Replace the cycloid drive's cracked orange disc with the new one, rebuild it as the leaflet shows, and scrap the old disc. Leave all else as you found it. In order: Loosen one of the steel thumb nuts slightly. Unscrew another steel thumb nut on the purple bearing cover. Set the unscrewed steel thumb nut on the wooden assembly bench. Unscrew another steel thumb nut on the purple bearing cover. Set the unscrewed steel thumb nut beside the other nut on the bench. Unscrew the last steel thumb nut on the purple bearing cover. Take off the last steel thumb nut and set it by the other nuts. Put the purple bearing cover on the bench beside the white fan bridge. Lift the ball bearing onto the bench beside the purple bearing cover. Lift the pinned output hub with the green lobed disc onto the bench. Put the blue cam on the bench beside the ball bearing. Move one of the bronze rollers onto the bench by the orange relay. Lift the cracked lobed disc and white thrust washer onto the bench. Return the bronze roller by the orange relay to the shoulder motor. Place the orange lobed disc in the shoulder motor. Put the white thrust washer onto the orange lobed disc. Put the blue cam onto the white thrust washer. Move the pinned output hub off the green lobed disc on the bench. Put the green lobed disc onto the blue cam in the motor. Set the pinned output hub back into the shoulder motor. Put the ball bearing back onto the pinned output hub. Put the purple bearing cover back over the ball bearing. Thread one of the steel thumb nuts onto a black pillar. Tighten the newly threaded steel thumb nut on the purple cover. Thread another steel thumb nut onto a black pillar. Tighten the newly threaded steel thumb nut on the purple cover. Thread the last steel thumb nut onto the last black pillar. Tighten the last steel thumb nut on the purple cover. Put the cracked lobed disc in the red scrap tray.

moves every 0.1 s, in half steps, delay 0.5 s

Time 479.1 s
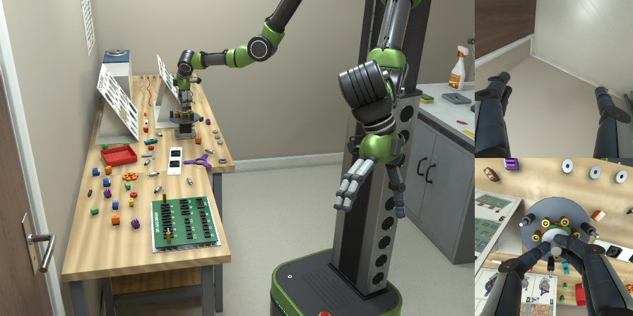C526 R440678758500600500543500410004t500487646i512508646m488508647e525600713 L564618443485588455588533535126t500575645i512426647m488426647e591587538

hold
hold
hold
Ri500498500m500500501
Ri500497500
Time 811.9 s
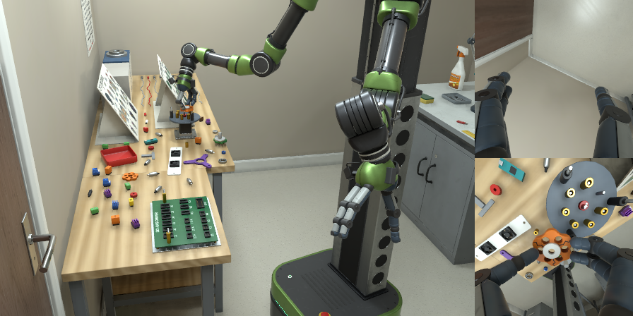C526 R445673737502600503542497591042t500471628i512530631m488530631e530616714 L564632443485588455588533535126t500575645i512426647m488426647e590602538

R517514454500520500500
R517514454500520500500t500507498m500495499
R515518455500522500500
R513522459500522500500
R512526465500520500500
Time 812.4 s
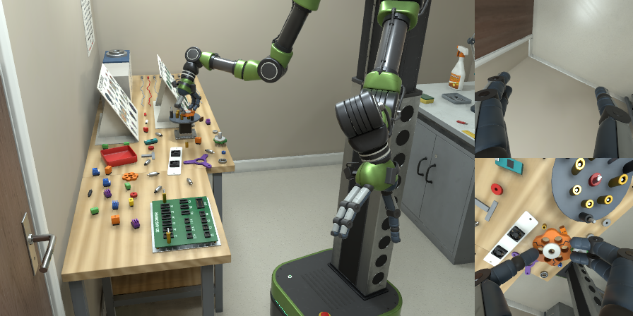C526 R448675727502600503557496582042t500471628i512530631m488530631e537620709 L564633443485588455588533535126t500575645i512426647m488426647e591602538

R511528470498518501500
R510534476
R508538480
R505542487
R505548489501500502500
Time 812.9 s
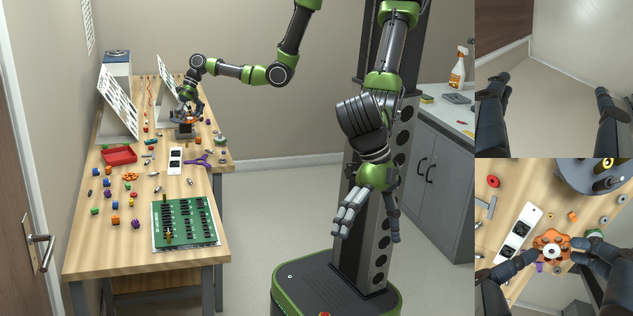C526 R451679717503600502570496571042t500471629i512530631m488530631e544623703 L564633443485588455588533535126t500575645i512426647m488426647e591602538

R504550495
R502552496
R502550499
R503550501
R503546501
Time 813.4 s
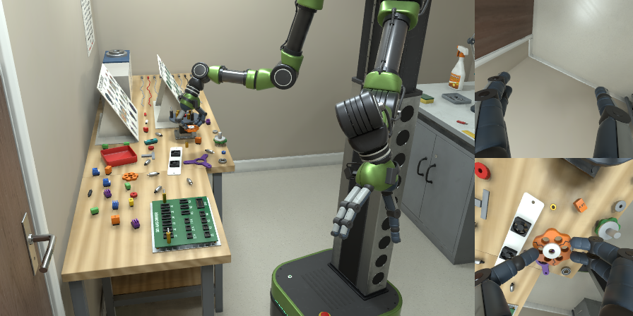C526 R452687711503600502575497566042t500471629i512530631m488530631e547624701 L564633443485588455588533535126t500575645i512426647m488426647e591602538

R501542502
R501536502
R503530501
R503524501
R503520501
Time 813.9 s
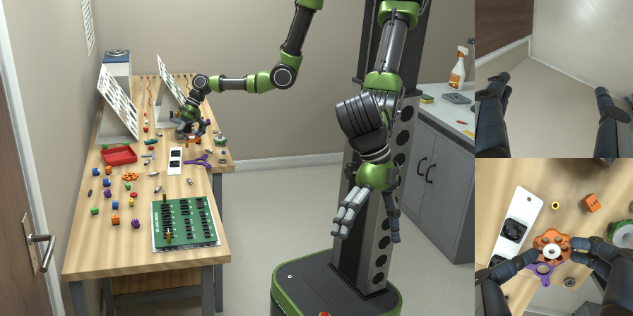C526 R453699710503600502575497566042t500471629i512530631m488530631e547624701 L564633443485588455588533535126t500575645i512426647m488426647e591602538

R503514501
R502508499
hold
hold
R501500502
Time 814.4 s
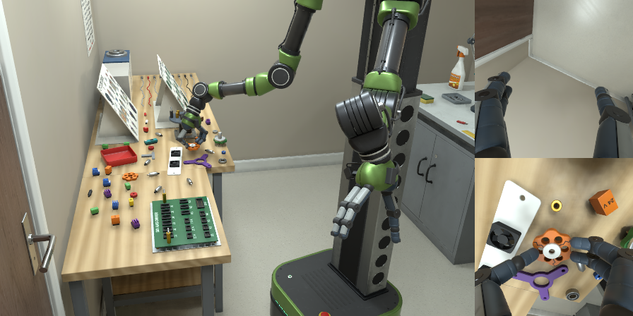C526 R453707710503600502575497565042t500471629i512530631m488530631e545623702 L564633443485588455588533535126t500575645i512426647m488426647e591602538

hold
hold
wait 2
R501498504
hold
hold
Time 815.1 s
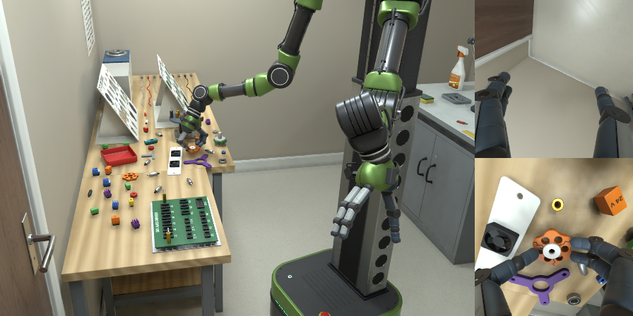C526 R453709710502600502575497566042t500471629i512530631m488530631e544623702 L564633443485588455588533535126t500575645i512426647m488426647e591602538

R501500502
hold
Rt500507496i500495499
hold
hold
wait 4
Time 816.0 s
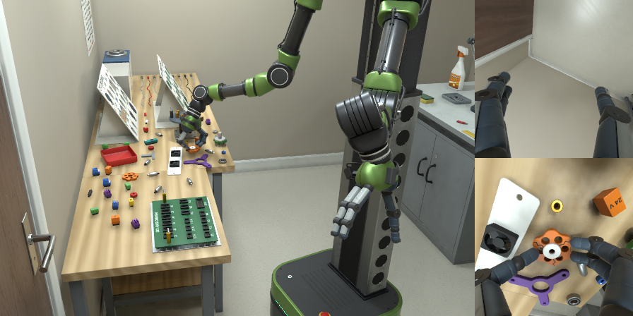C526 R453709710502600502575497565042t500471628i512531631m488530631e544623702 L564633443485588455588533535126t500575645i512426647m488426647e591602538

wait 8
Rt500506499m500494498
hold
hold
R502500499
R502502499
R502504499
R502504499
R502506499
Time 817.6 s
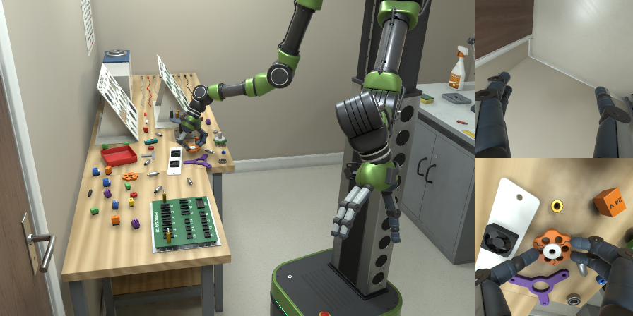C526 R453709710502600502575497566042t500471628i512531631m488530631e544623702 L564633443485588455588533535126t500575645i512426647m488426647e591602538

R502506499
R502506499
R502504499
hold
hold
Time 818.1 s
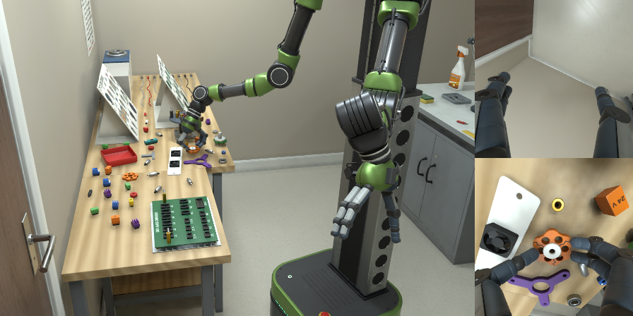C526 R453710710502600502576497565042t500471629i512530631m488530631e544623702 L564633443485588455588533535126t500575645i512426647m488426647e591602538

hold
hold
R501500502
hold
hold
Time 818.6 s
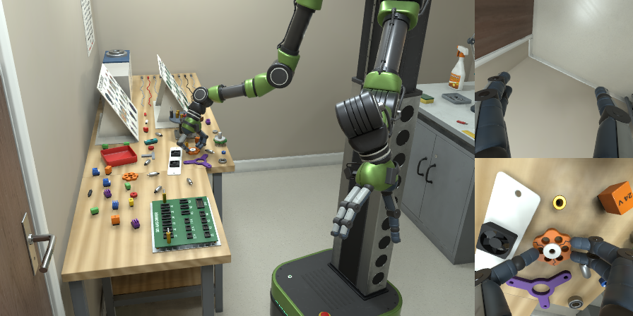C526 R453711709502600502575497566042t500471629i512530631m488530631e543623702 L564633443485588455588533535126t500575645i512426647m488426647e591602538

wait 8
R501500502
R501502502
hold
hold
hold
Rt500505498i500496499m500496498
Rt500502500i500499500m500499500
Rt500499500i500501500m500501500
Rt500498500i500502500m500502500
Rt500496502i500504503m500504502
Ri500503502
Rt500497502
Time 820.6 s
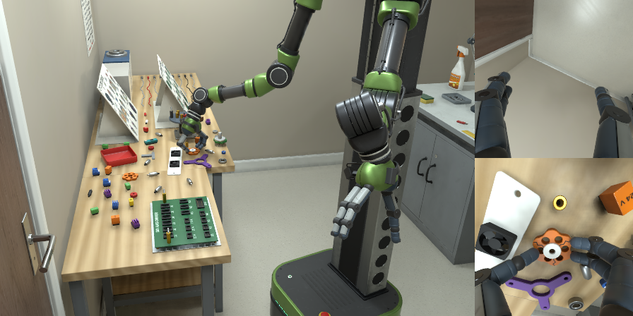C526 R453711709502600502575497566042t500471629i512531631m488530631e543623702 L564633443485588455588533535126t500575645i512426647m488426647e591602538

hold
hold
hold
hold
hold
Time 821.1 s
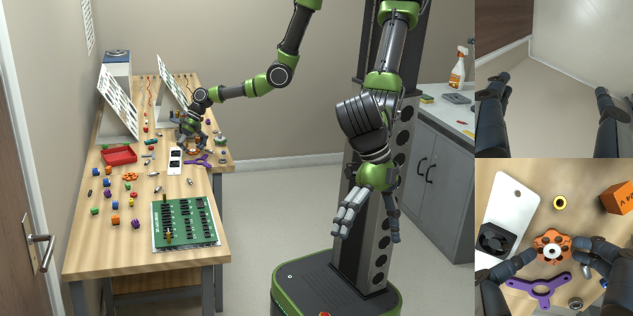C526 R453711709502600502575497566050t500467631i512534633m488534633e543623702 L564633443485588455588533535126t500575645i512426647m488426647e591602538

R501498502
R501494502
R501488502
R501482502i500500499
R501480502t500499500m500500499
R503480501
R503482501
R503484501
R501490502499500498500
hold
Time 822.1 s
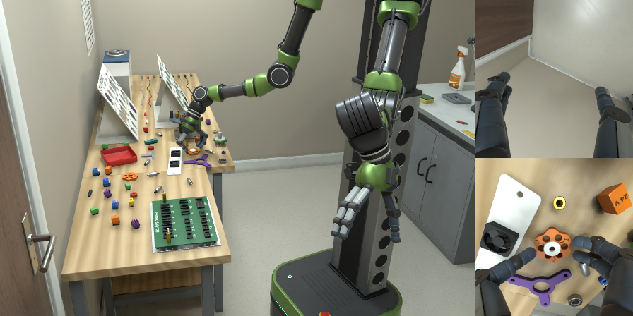C526 R453709709502600502575497566051t500466631i512534633m488534633e544623702 L564633443485588455588533535126t500575645i512426647m488426647e591602538

hold
hold
R501498502500498500500t500504498i500495498m500495498
R499498503500494500500t500512498i500487498m500487498
R497498507500488500500t500512499
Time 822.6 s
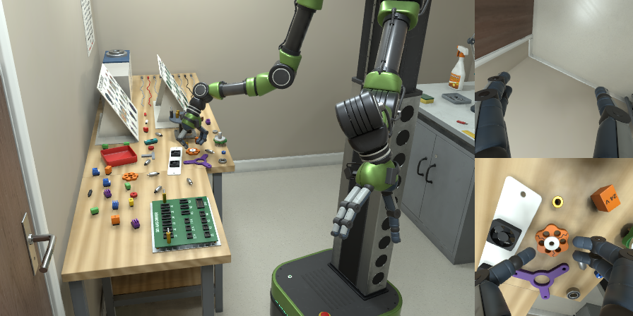C526 R453706709503600502575497566051t500466631i512534633m488534632e545624701 L564633443485588455588533535126t500575645i512426647m488426647e591602538

R497498509500480500500t500511500i500488500m500488500
R495496513500474500500t500502499i500498499m500498499
R493494515500470500500t500503500i500497500m500497500
R491494516502466499500t500502499i500498499m500499499
R493494517502462499500t500505499i500496499m500496499
R491494518502462499500t500501500i500499500m500499500
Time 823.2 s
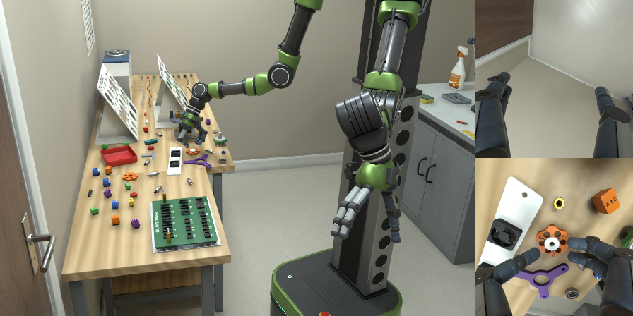C526 R453706709503600502573496568033t500475629i512524631m488524631e544623702 L564633443485588455588533535126t500575645i512426647m488426647e591602538

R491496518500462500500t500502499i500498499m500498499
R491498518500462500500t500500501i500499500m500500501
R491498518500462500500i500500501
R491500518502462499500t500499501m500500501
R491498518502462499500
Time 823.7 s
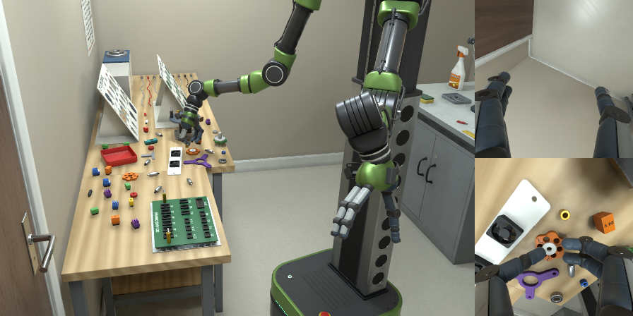C526 R451705712503600504555495583021t500481629i512518630m488519630e538621704 L564633443485588455588533535126t500575645i512426647m488426647e591602538

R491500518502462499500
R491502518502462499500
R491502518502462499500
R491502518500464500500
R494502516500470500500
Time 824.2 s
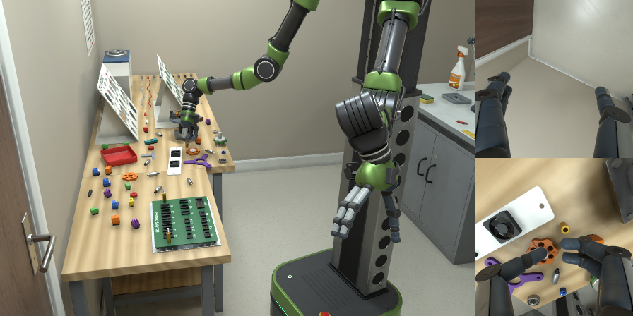C526 R449705716501600505528495596019t500482629i512518631m488518631e530618707 L564633443485588455588533535126t500575645i512426647m488426647e591602538

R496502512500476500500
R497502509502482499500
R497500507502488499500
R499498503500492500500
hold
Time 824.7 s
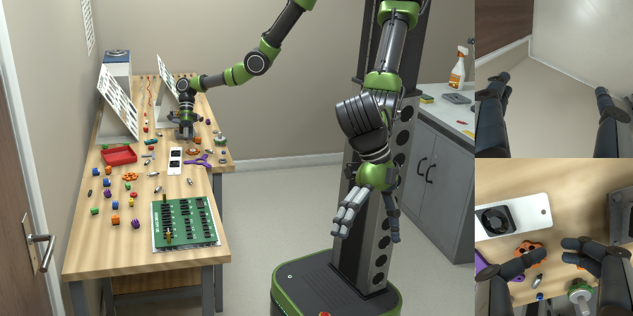C526 R446705720500600507499493600019t500481629i512518631m488518631e521613711 L564633443485588455588533535126t500575645i512426647m488426647e591602538

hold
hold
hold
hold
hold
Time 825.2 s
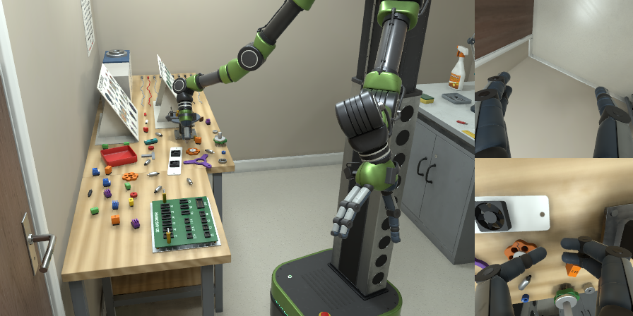C526 R445706722500600507485493599019t500481629i512518631m488518631e516609713 L564632443485588455588533535126t500575645i512426647m488426647e591602538

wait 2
R501496502
R501492502
R503486501500498500500
R503482498503496501500
R502478496503496501500
R504474495503494501500
R504470495500492500500
R505470494500490500500
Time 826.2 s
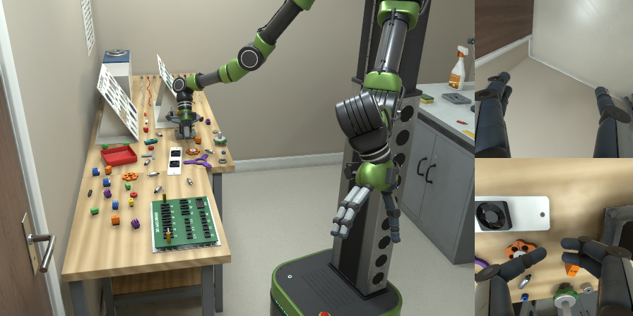C526 R445705722499600507484493599019t500481629i512518631m488518631e516609713 L564632443485588455588533535126t500575645i512426647m488426647e591602538

R507476495503484501500
R507482495503478501500
R504488495503472501500
R504494495502470499500
R503496498503470501500
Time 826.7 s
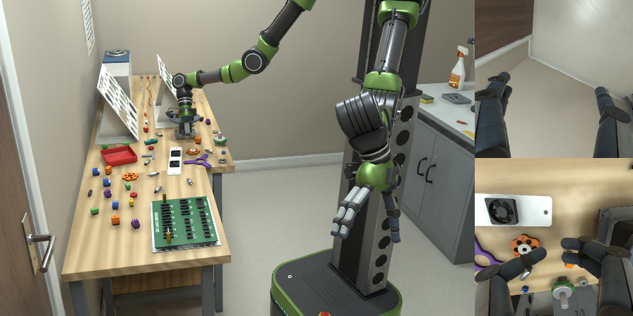C526 R445700721499600508480492598019t500481629i512518631m488518631e519612711 L564633443485588455588533535126t500575645i512426647m488426647e591602538

R503496498503470501500
R503496498503470501500
R504496495503470501500
R504496495504470499500
R504496495504470499500
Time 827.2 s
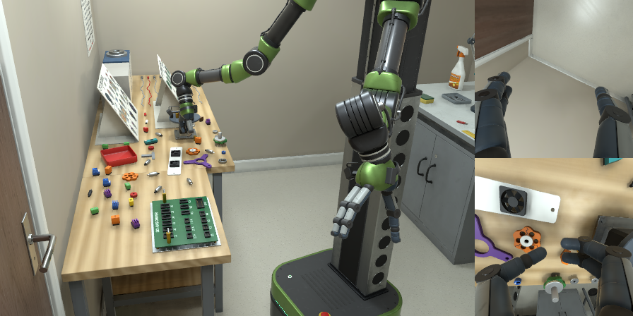C526 R446697720497599510462490592019t500481629i512518631m488518631e521613709 L564633443485588455588533535126t500575645i512426647m488426647e591602538

R502494496503470501500
R503496498503470501500
R503496498503470501500
R505498497503470501500
R504496495503472501500
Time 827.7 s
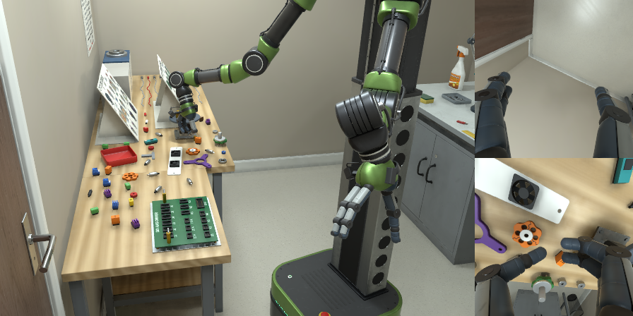C526 R446696719494599511441487580019t500481629i512518631m488518631e520612708 L564632443485588455588533535126t500575645i512426647m488426647e591602538

R504496495503470498500
R503496498503470498500
R504498499503470501500
R506498501503470501500
R508498504503470501500
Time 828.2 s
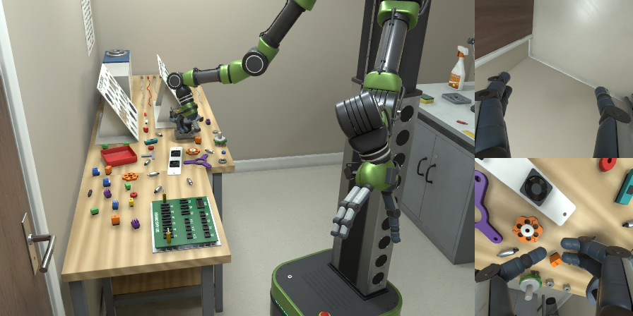C526 R447696718491599512424486564019t500481629i512518631m488518631e519612706 L564633443485588455588533535126t500575645i512426647m488426647e591602538

R508496509504470499500
R511498512506472498500
R511498516508472497500
R513498518507472495500
R512498521505470497500
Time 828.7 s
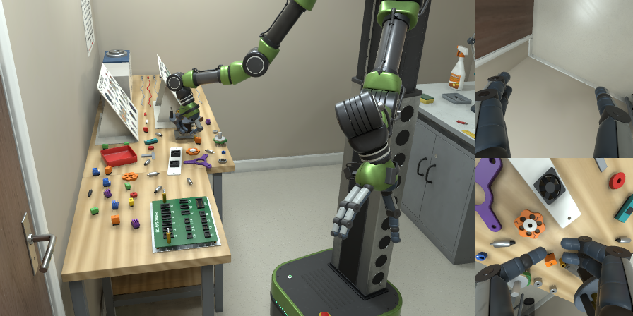C526 R447695718489599512412485544019t500481629i512518631m488518631e520613705 L564633443485588455588533535126t500575645i512426647m488426647e591602538

R512498521506470498500
R512498521506470498500
R512498521508470497500
R512498521508470497500
R513498523508472497500
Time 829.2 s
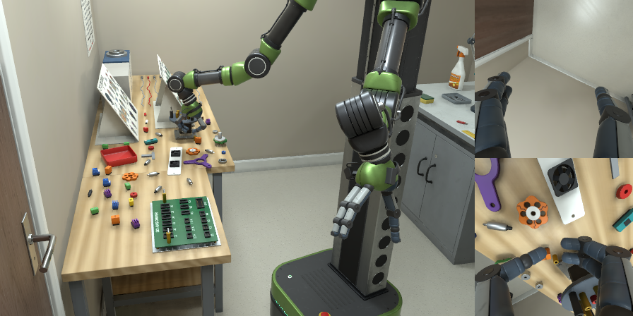C526 R449695720488598513404485522019t500481629i512518631m488518631e521614704 L564633443485588455588533535126t500575645i512426647m488426647e591602538

R513498523506472498500
R513498523506472498500
R513502523505470497500
R512504524507470495500
R509510528508472497500
